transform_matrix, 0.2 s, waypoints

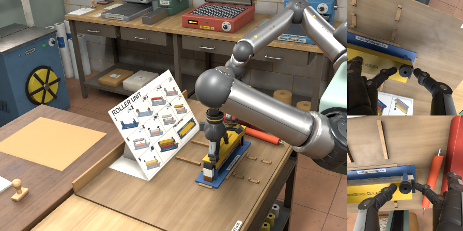R 507 -126 983, 0 0 -100, -1 -100 0, 35, tips 0 -27 145, 23 91 138, 0 26 146, -23 91 138. L 468 127 985, 0 0 -100, -22 97 0, 36, tips 0 28 145, 23 -92 137, 0 -26 146, -23 -92 137. Base. Camera -54 1201 1825, 47 -73 -49, -86 -51 -5
right matrix: 1.000 -0.011 0.001 0.507 -0.011 -1.000 0.003 -0.126 0.001 -0.003 -1.000 0.983; gripper: 0.035; thumb: 0.000 -0.027 0.145; index: 0.023 0.091 0.138; middle: 0.000 0.026 0.146; ring: -0.023 0.091 0.138
left matrix: -0.975 -0.224 0.001 0.468 -0.224 0.975 -0.002 0.127 -0.001 -0.003 -1.000 0.985; gripper: 0.036; thumb: 0.000 0.028 0.145; index: 0.023 -0.092 0.137; middle: 0.000 -0.026 0.146; ring: -0.023 -0.092 0.137
base: 0.000 0.000 0.000

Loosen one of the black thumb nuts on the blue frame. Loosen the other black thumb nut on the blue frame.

right matrix: 0.886 -0.463 -0.002 0.507 -0.463 -0.886 0.000 -0.126 -0.002 0.001 -1.000 0.984; gripper: 0.036; thumb: 0.000 -0.028 0.145; index: 0.023 0.101 0.130; ring: -0.023 0.101 0.130
left matrix: -0.970 0.242 -0.001 0.468 0.242 0.970 -0.003 0.127 0.001 -0.003 -1.000 0.985; gripper: 0.037; index: 0.023 -0.101 0.130; ring: -0.023 -0.100 0.131
